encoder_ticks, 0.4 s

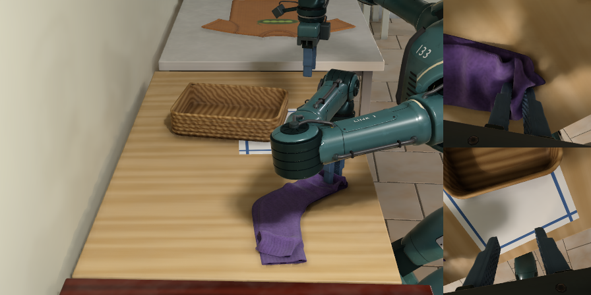R joints 103 48 -82 116 -74 102 -109, 382 -176 161, 0 0 -100, 0 -100 0, 46. L joints 82 34 -89 135 82 -94 63, 283 95 16, 2 3 -100, -61 -79 -4, 15. Torso joints 255. Base. Camera 138 1476 758, 25 -86 -44, -96 -27 -2
3221,2591,1113,3366,1206,3205,802,46,2982,2437,1037,3587,2982,974,2765,15,255,0,0,2048

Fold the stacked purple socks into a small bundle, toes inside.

3221,2590,1113,3366,1207,3205,802,46,2981,2446,1035,3588,2977,976,2756,9,255,0,0,2048
